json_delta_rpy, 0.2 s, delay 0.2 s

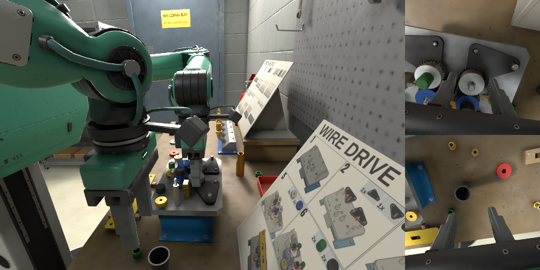R 534 -188 163, 0 0 -100, 21 -98 0, 48. L 550 34 109, 0 0 -100, 21 -98 0, 49. Base. Camera 693 -383 379, -27 90 -36, 96 27 -4

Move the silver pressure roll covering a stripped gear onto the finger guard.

{"left": {"position": {"x": 0.5, "y": -0.3, "z": 0.1}, "grip": 0.01}}
